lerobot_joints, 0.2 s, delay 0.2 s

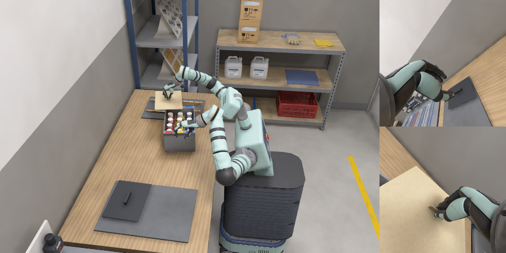R joints 112 73 -46 94 118 -116 82, 612 -229 214, 4 3 -100, 100 5 4, 0, tips 13 32 105, 18 42 105, 4 44 105. L joints 148 97 -63 122 132 -128 109, 449 280 322, 38 8 -92, -90 -18 -39, 33, tips 13 -16 105, 18 -62 105, 3 -62 105. Torso joints 93. Base. Camera 236 1510 1307, 11 -79 -60, -99 -13 -1
{"right_j1.pos": 111.7, "right_j2.pos": 72.6, "right_j3.pos": -46.3, "right_j4.pos": 94.2, "right_j5.pos": 117.5, "right_j6.pos": -115.6, "right_j7.pos": 81.8, "right_grip.pos": 0, "right_thumb_x.pos": 13.1, "right_thumb_y.pos": 32.0, "right_thumb_z.pos": 105.0, "right_index_x.pos": 18.4, "right_index_y.pos": 41.6, "right_index_z.pos": 105.3, "right_middle_x.pos": 4.2, "right_middle_y.pos": 44.3, "right_middle_z.pos": 105.3, "left_j1.pos": 148.1, "left_j2.pos": 97.3, "left_j3.pos": -63.3, "left_j4.pos": 121.9, "left_j5.pos": 132.1, "left_j6.pos": -128.2, "left_j7.pos": 108.6, "left_grip.pos": 41, "left_thumb_x.pos": 12.7, "left_thumb_y.pos": -16.2, "left_thumb_z.pos": 104.5, "left_index_x.pos": 17.6, "left_index_y.pos": -61.9, "left_index_z.pos": 105.3, "left_middle_x.pos": 3.4, "left_middle_y.pos": -61.9, "left_middle_z.pos": 105.0, "t1.pos": 92.6, "forward.pos": 0.0, "left.pos": 0.0, "turn_left.pos": 0.0}

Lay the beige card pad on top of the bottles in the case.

{"right_j1.pos": 119.9, "right_j2.pos": 68.9, "right_j3.pos": -52.2, "right_j4.pos": 105.2, "right_j5.pos": 124.7, "right_j6.pos": -117.8, "right_j7.pos": 99.1, "right_grip.pos": 0, "right_thumb_x.pos": 16.5, "right_thumb_y.pos": 47.9, "right_thumb_z.pos": 98.9, "right_index_x.pos": 16.9, "right_index_y.pos": 33.1, "right_index_z.pos": 102.1, "right_middle_x.pos": 4.2, "right_middle_y.pos": 40.0, "right_middle_z.pos": 103.2, "left_j1.pos": 148.0, "left_j2.pos": 97.3, "left_j3.pos": -63.3, "left_j4.pos": 121.9, "left_j5.pos": 132.0, "left_j6.pos": -128.2, "left_j7.pos": 108.5, "left_grip.pos": 41, "left_thumb_x.pos": 13.1, "left_thumb_y.pos": -15.7, "left_thumb_z.pos": 104.5, "left_index_x.pos": 17.6, "left_index_y.pos": -61.5, "left_index_z.pos": 105.0, "left_middle_x.pos": 3.7, "left_middle_y.pos": -61.5, "left_middle_z.pos": 105.4, "t1.pos": 92.6, "forward.pos": 0.1, "left.pos": -0.2, "turn_left.pos": 0.0}
